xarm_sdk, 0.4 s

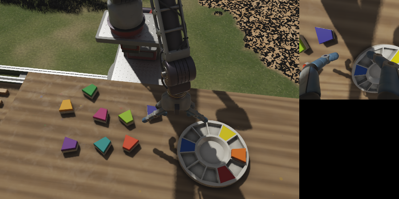R 759 256 922, 0 3 -100, -11 99 3, 67, tips 18 -32 142, 18 51 147, -18 103 128, -18 -104 128. Camera 1249 227 1716, -57 -7 -82, -12 99 0
arm.set_servo_cartesian([758.6, 255.5, 921.9, 178.2, -0.1, -173.9])
arm.set_gripper_position(455)
arm.move_thumb(18.4, -32.1, 141.5)
arm.move_index(18.4, 51.3, 146.9)
arm.move_middle(-18.4, 103.5, 128.3)
arm.move_ring(-18.4, -103.7, 128.1)

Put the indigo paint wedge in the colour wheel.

arm.set_servo_cartesian([726.3, 185.0, 906.4, 179.8, 0.1, -170.9])
arm.set_gripper_position(457)
arm.move_thumb(18.4, -33.3, 142.1)
arm.move_index(18.4, 51.0, 146.9)
arm.move_middle(-18.4, 104.2, 127.5)
arm.move_ring(-18.4, -103.8, 128.0)
